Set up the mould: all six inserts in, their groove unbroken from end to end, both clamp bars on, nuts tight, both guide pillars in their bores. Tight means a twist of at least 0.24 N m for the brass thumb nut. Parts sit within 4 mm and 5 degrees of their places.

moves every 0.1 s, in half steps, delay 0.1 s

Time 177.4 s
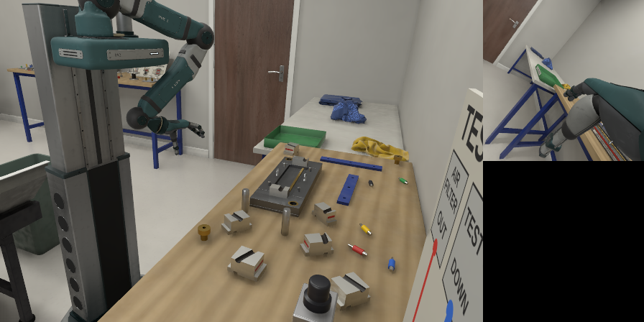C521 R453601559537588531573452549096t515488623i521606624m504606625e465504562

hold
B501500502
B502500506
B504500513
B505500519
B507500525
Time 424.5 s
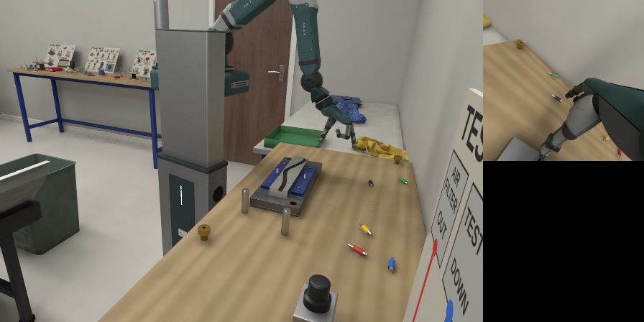C521 R590587534500600500590500457072t515487623i515605624m506544574e538451555

R540506510500494500500t500505502i500494502
R560512517500490500500
R575516524500488500500t500509501i500493501
R582516528500488500500t500505500i500495500
R582514530500488500500t500509500i500496500
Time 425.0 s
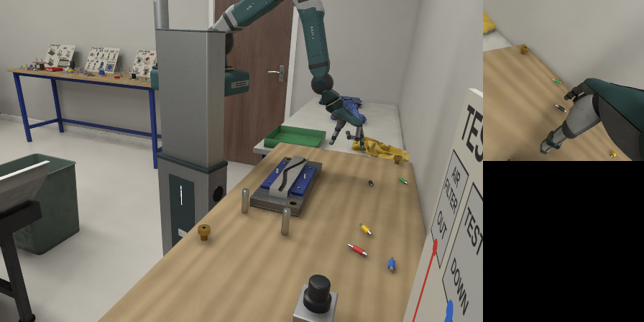C521 R602590538500600500593500463062t515494625i515599626m506543574e543456557

R582514534499488498500t500503500i500496500
R581516541499488498500t500509500i500490500
R577518542499490498500t500504500i500495500
R573516543499490498500t500514500i500487500m500500497
R572516547499488498500t500507500i500496500m500501500
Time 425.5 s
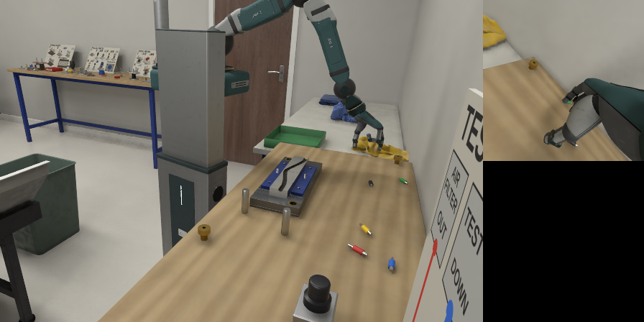C521 R624595547500600500596500473047t515504625i515588626m506543574e552466562

R573516549500488500500t500508500i500492500m500500501
R574514551500490500500t500502500
R574512551501490498500t500502500i500496500
R572512553499490498500t500502500i500497500
R568512554499490498500t500503500
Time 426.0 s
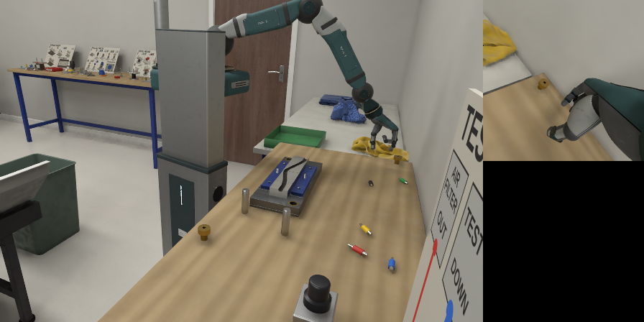C521 R644599559499600500599501484033t515513625i515579626m506544574e559479569

R554512548499492498500t500507499i500492499m500500499
R537510538499494498500t500502500i500500499m500500499
R520504522i500501500m499500500
R509502512t500498500m500500501
R502502508500500500500
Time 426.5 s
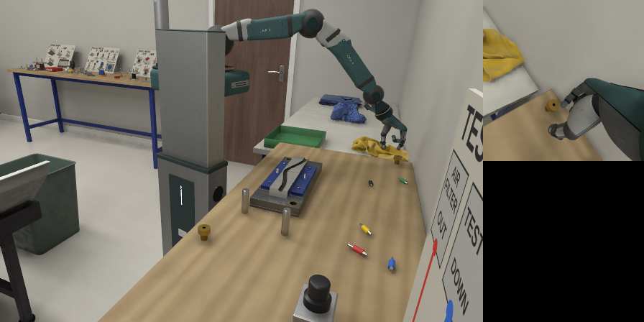C521 R657601570500600500600500491027t515517625i515576625m506544574e563490575

R501500504
hold
hold
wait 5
R509500502
R517504502
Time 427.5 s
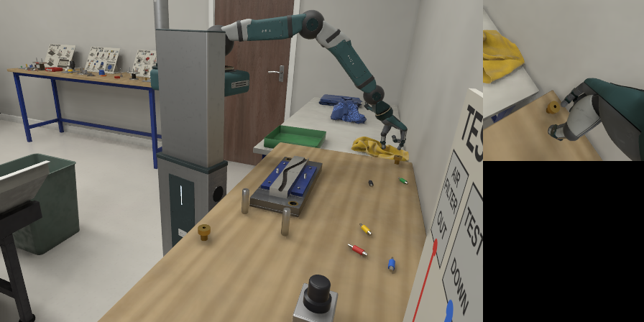C521 R658602571500600500600500491029t515516624i515577626m506544575e563490575

R523508502500498500500
R527512501
R527518501
R525522502
R517528502
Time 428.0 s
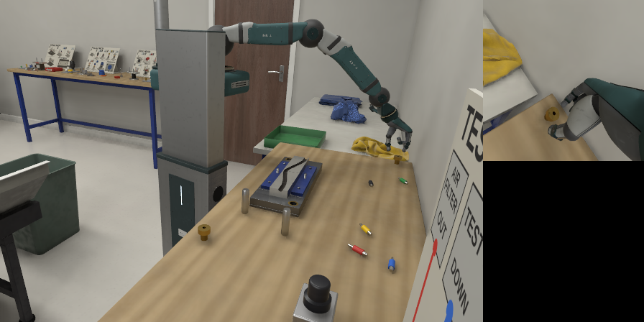C521 R664604571499600500600501492029t515516624i515577626m506544575e565499575

R510532499499500498500
R504526499
R502518499
R500510500
R500504500
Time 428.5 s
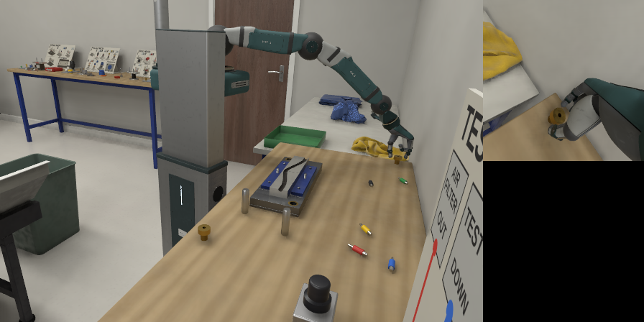C521 R667611571500600500600500492029t515516624i515577626m506544575e565509576

R500504500
hold
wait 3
Rt500503500i500497500m500500499
R498502499t500508499i500493499m500500498
Rt500506500i500495500m500500499
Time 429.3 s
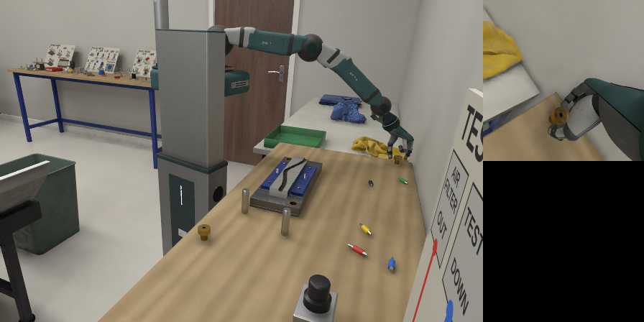C521 R667612571500600500600500492028t515517624i515576626m506544575e565510576

Rt500504500i500495500m500500501
Rt500502500i500496500m500500501
Rt500503500i500495500
Rt500503500i500495500
Rt500503500i499500500
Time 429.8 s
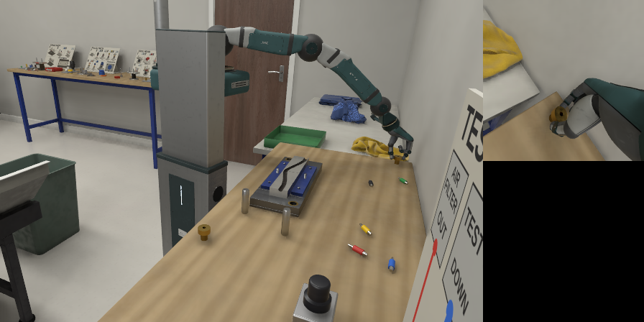C521 R667612571500600500600500492017t515524624i516568625m506543574e565510575

R500500500i500497499
Rt500508498i501491497m500500498
Rt501513497i502485496m500500497
Rt501515496i502485496m500500497
Rm500500497
Rm500500497
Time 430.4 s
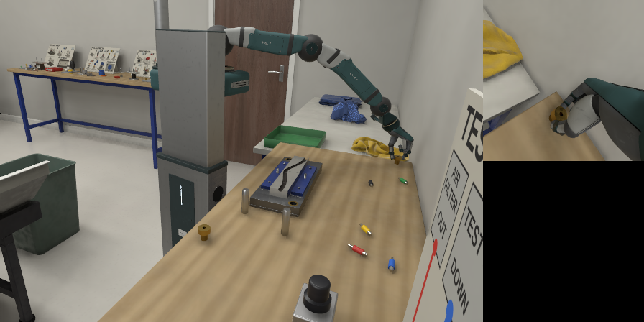C521 R667613571500600500600500492014t515526624i515566625m506544571e565510575

Ri502485496m500500497
Rm500500497
R500496500
R496484501m500500497
R490468501
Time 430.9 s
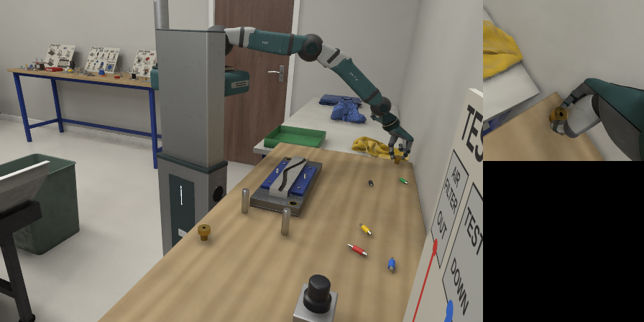C521 R667612571500600500600500492014t515526624i515566625m507544567e565510575

R477454500m500500497
R462448498
R448456485500504500500
R440470468501506502500m500501499
R437478457501508502500
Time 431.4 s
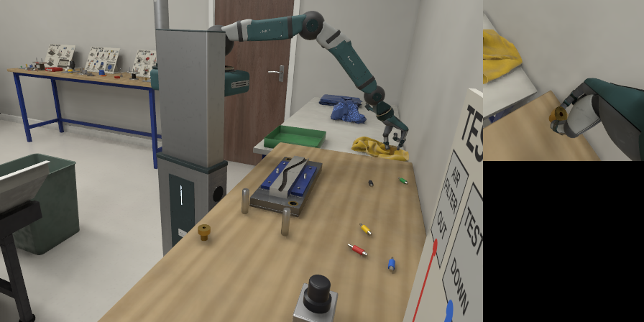C521 R657601569501600500599499490014t515526624i515566625m507544564e563491575

R440482452501510502500
R443484449501510502500
R445486448500510500500
R442488447500510500500
R442490445501510502500
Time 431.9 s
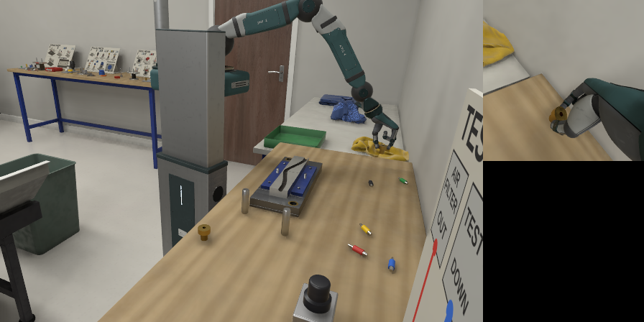C521 R641597556501600500598499481015t515526624i515566625m507545563e558476568

R442490447501510502500
R443488451501510502500
R441490449501512502500
R439492450500512500500
R437492450500512500500
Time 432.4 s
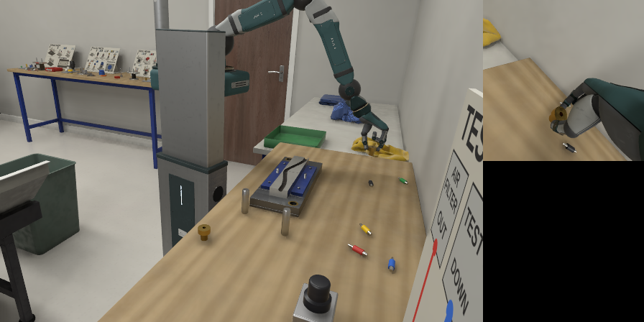C521 R625594542500600500595500470015t515526624i515566625m507545563e552467561

R435494451501512502500
R434494453500512500500
R432496456500512500500
R432498456501514502500
R434498455501514502500
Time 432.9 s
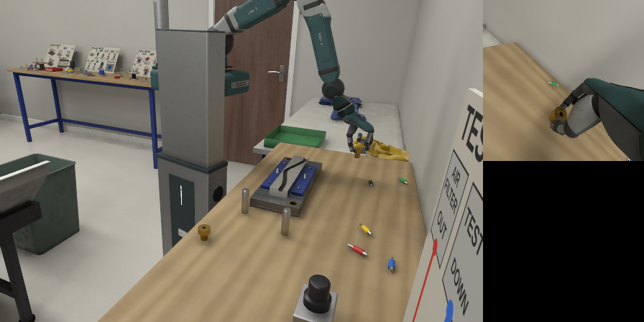C521 R607593530501600500591499459015t515526624i515566625m507545563e546461554

R433496460500514500500
R432496462500514500500
R432494462500514500500
R432496462501514502500
R430498463501514502500
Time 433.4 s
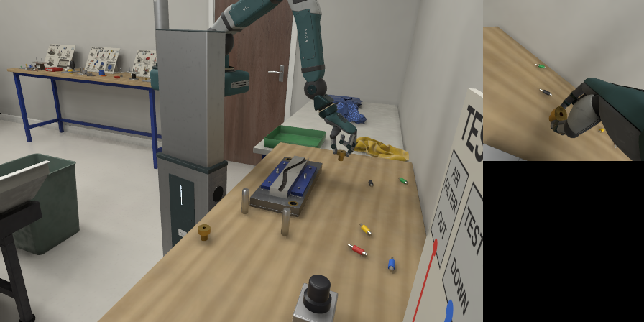C521 R589592520501600500585500447015t515526624i515566625m507545563e539456548

R429498465500516500500
R427498466500516500500
R425500466498516501500
R425504468501516502500
R430508471501516502500
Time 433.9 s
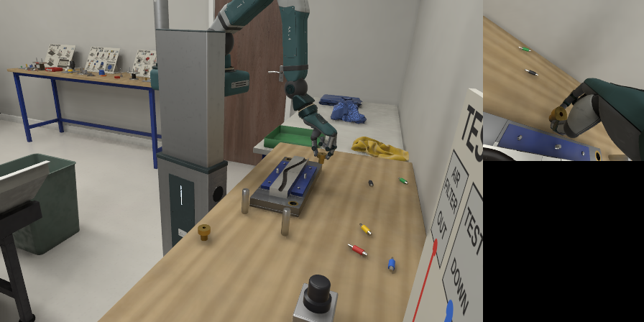C521 R569592512501600500576500435015t515526624i515566625m507545563e531453541

R443512474500514500500
R458514480500510500500
R474510486501506502500
R487504491
R494502493498502501500
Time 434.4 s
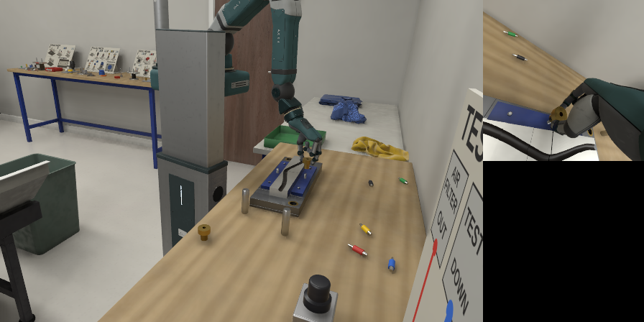C521 R558594507500600501569500428015t515526624i515566625m507545563e527454534

hold
hold
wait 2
R500500500
R499504498
R501508496
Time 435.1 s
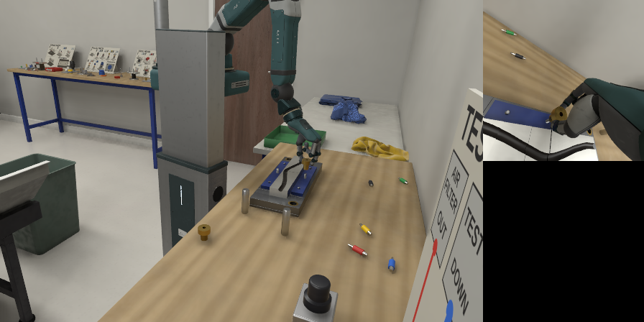C521 R558595506500600500569500427015t515526624i515566625m507545563e526455533

R501510496
R499508496500502500500
R499506498
R499502498
hold
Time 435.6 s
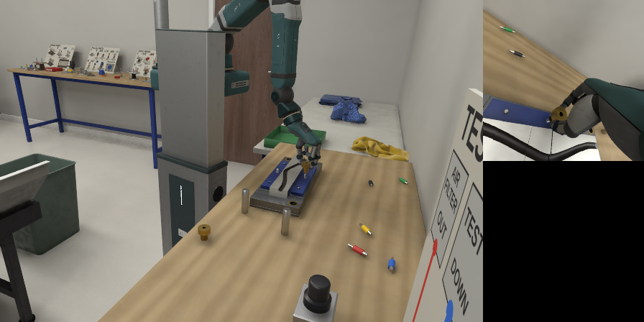C521 R558597505500600500568500427015t515526624i515566625m507545563e527457532

R500500500
R500500500
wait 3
R500500500
R500502500
hold
R499502502
R499504502
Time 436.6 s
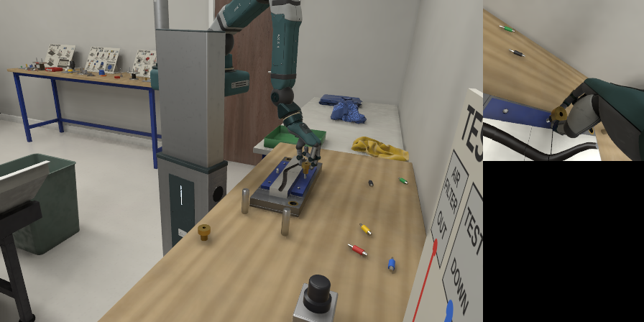C521 R558598505500600500568500427015t515526624i515566625m507545563e527458532

R500504500
R502502499
R500502500
R500502500
R500502500
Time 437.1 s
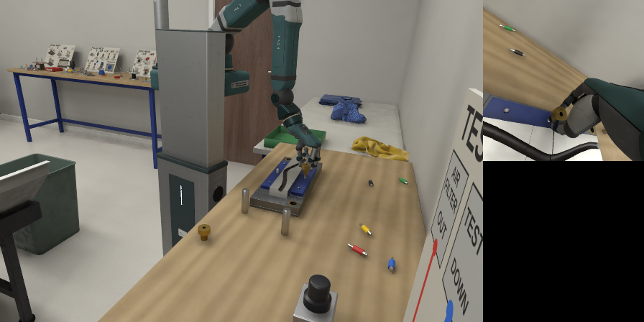C521 R558599505500600500568500427015t515526624i515566625m507545563e528459531

R500502500
R500502500
R498502501
R498502501
R500504500
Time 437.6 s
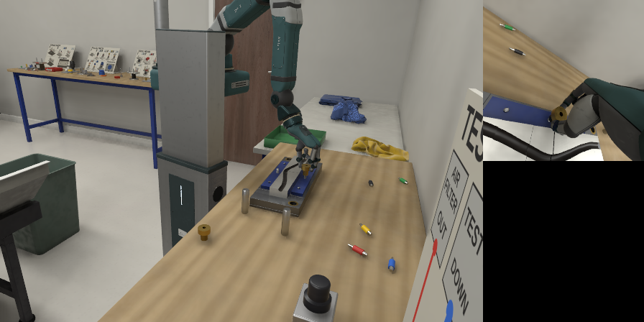C521 R558600505500600500568500427015t515526624i515566625m507545563e528459531

R500504500
R500504500
R500504500
R500504500
hold
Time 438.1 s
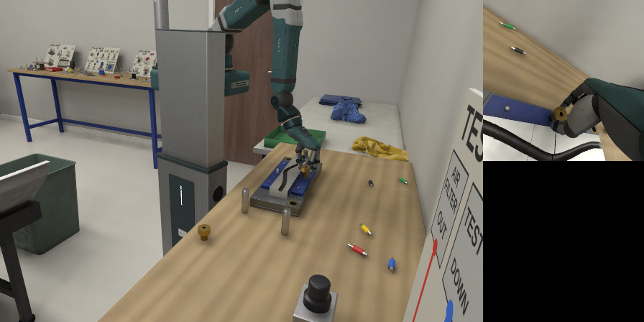C521 R558601505500600500568500427015t515526624i515566625m507545563e529461530

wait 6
Rt501509498i501491498
Rt500502499i500498499m500500501
R500498500t500495500i500505500m500500502
Rt497496500i503504500m500500503
Rt491499500i509501500m500500503
Rt485504500i514496500
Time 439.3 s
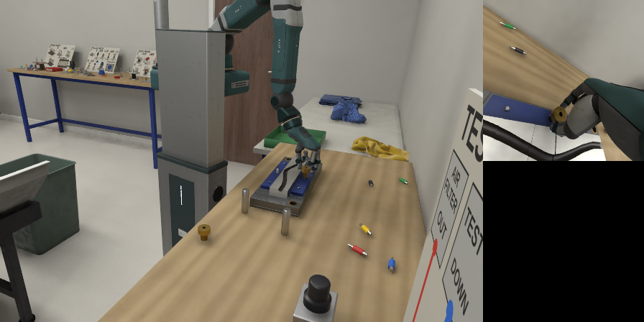C521 R558601505500600500568500427020t515522624i516570625m507545565e529461530

Rt484508500i515493500m500500502
Rt490509500i509492500
Rt499509500i502491499m500500502
Rt506510499i495490498
Rt508509499i494490498
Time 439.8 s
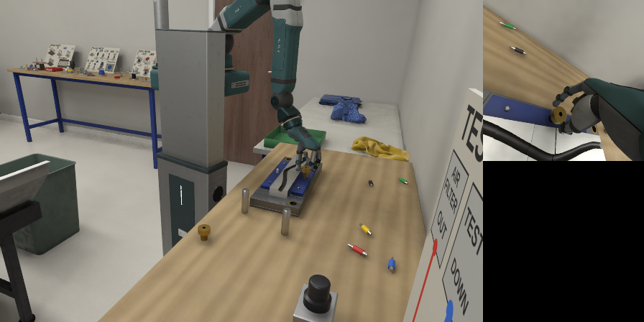C521 R558601505500600500568500427007t497531624i533561625m506545568e529461530

Rt508505500i494493498
Rt509504500i495494498
Rt510504500i494495498
Rt511505499i493495497m500500501
Rt512505498i492495497
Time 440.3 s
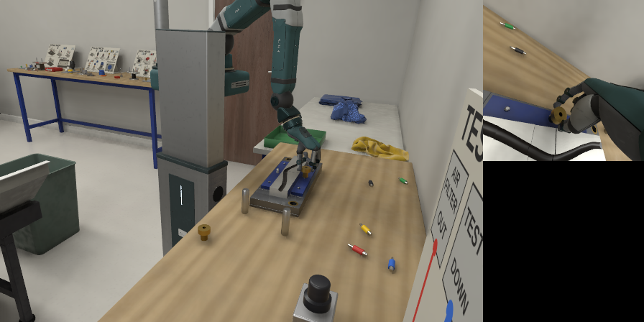C521 R558601505500600500568500427007t501531624i529561626m506545569e529461530

Rt513506498i492494497
Rt513507498i492493498
Rt511509498i494492498
Rt509510498
Rt505499500i498501500
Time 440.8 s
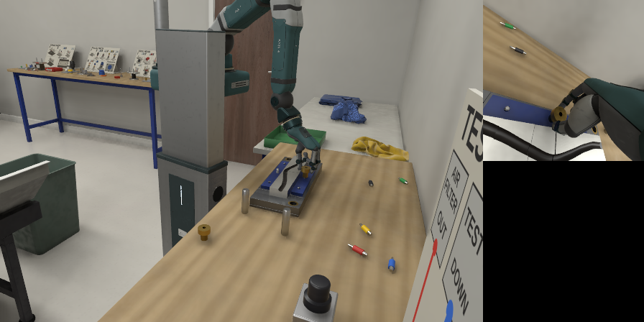C521 R558601505500600500568500427015t513526624i517566626m506545570e529461530

Rt503496500i499504500
Rt501496499
Rt494498499i505502499
Rt486502500i512498500
Rt482507500i516494500
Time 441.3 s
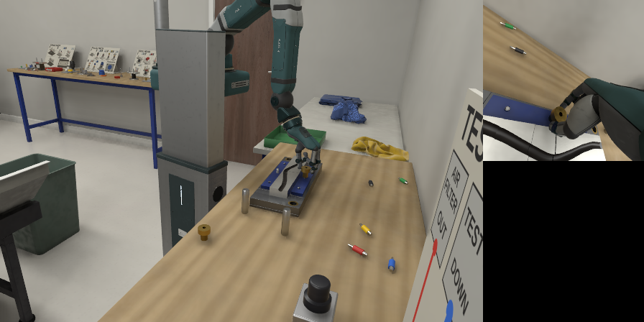C521 R558601505500600500568500427021t515522624i516570625m507545570e529461530

Rt486509500i513492500
Rt495509500i506492499
Rt503510500i498491499
Rt507510499i494490498
Rt508506500
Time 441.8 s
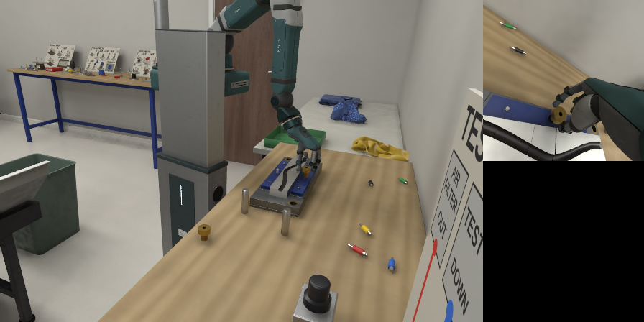C521 R558601505500600500568500427006t498532624i532560625m507545570e529461530

Rt509505500i495493498
Rt509504500i494494498
Rt511504499i493495498
Rt512505498i492495497
Rt513506498i492494497
